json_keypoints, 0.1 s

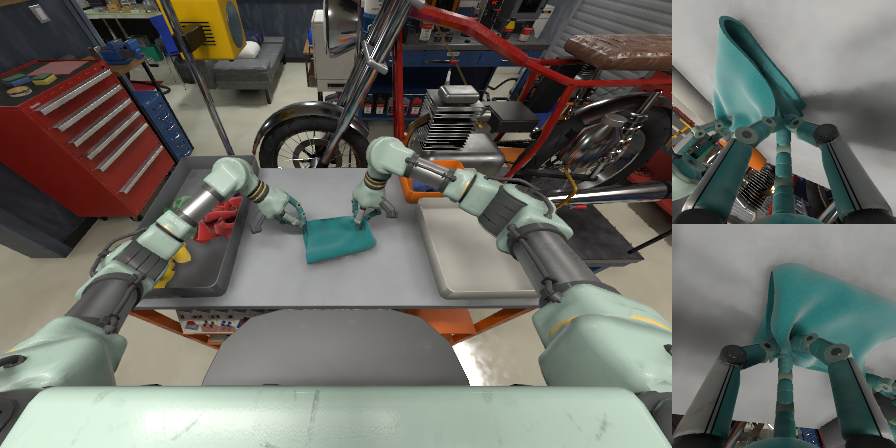R 548 -77 941, -1 16 -99, -7 99 16, 11, tips 0 -11 146, 15 9 147, -9 7 147. L 537 112 937, 0 -59 -81, -1 81 -59, 0, tips 0 8 149, 4 -5 149, -8 -5 148. Base. Head 0 52. Camera 103 1 1488, 61 0 -79, 0 -100 0
{"right": {"points": [548.6, -95.7, 1059.2, 549.0, -91.9, 938.3, 546.9, -61.8, 943.1], "thumb": [0.0, -11.3, 146.5], "index": [14.9, 8.5, 147.0], "middle": [-8.8, 7.2, 146.7]}, "left": {"points": [536.2, 182.8, 1033.5, 536.6, 119.9, 930.9, 536.7, 103.8, 942.7], "thumb": [0.0, 8.0, 148.7], "index": [4.0, -5.1, 148.8], "middle": [-7.5, -4.8, 148.4]}, "base": [0.0, 0.0, 0.000], "head": [0.000, 0.907]}

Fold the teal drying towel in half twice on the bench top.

{"right": {"points": [557.8, -94.3, 1052.0, 557.8, -87.5, 931.8, 556.9, -67.7, 934.5], "thumb": [0.0, 5.2, 137.5], "index": [-7.6, -4.8, 132.8], "middle": [11.7, -6.5, 131.7]}, "left": {"points": [541.4, 179.3, 1029.0, 542.0, 121.9, 922.3, 542.1, 94.8, 942.1], "thumb": [0.0, -10.5, 138.7], "index": [-15.9, 8.9, 134.1], "middle": [13.7, 8.2, 134.5]}, "head": [-0.001, 0.907]}
